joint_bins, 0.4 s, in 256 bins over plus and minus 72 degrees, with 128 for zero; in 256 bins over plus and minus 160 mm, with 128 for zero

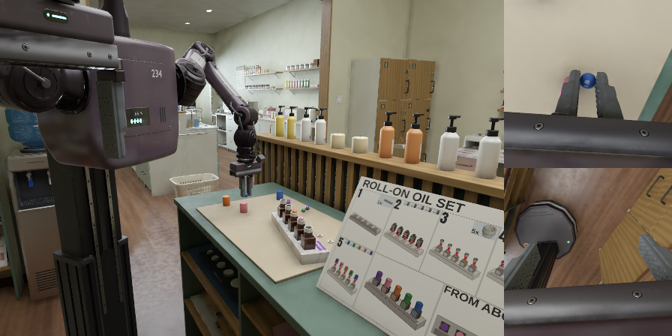R joints -5 132 15 106 -84 42 116, 403 -400 426, 0 0 -100, 0 -100 0, 110. L joints 49 125 -97 130 -43 -7 -121, 146 467 110, 0 0 -100, -51 -86 0, 17. Torso joints 861. Base. Camera 666 -571 478, -42 88 -23, 90 43 -1

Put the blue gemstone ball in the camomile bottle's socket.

128 128 128 128 128 128 128 255 133 107 155 117 100 135 146 25 128 128 128 128
